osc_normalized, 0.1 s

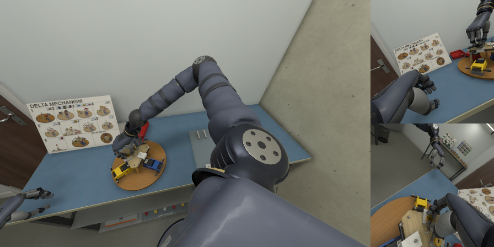R 502 -165 128, 0 0 -100, 56 83 0, 12, tips 14 33 124, 25 59 125, 6 59 125, -9 40 59, -21 40 54. L 613 143 102, -1 -47 -88, -68 65 -34, 20, tips 15 -30 124, 21 -64 126, 4 -64 125, -12 -65 122, -27 -67 110. Base. Head -55 46. Camera 96 -67 663, 40 -57 -72, -82 -57 0

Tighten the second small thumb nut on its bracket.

[0.000, 0.000, 0.000, 0.003, -0.002, -0.152, 1.00, 0.000, 0.000, 0.000, 0.000, 0.000, 0.000, 0.000, 0.000, 0.000, 0.000, 0.000, 0.000, -0.002, 0.008, -0.012, 0.000, 0.000, 0.000, 0.000, 0.000, 0.000, 0.60, 0.000, 0.000, 0.000, 0.000, 0.000, 0.000, 0.000, 0.000, 0.000, 0.000, 0.000, 0.000, 0.000, 0.000, 0.000, 0.000, 0.000, 0.000, 0.000, 0.000]
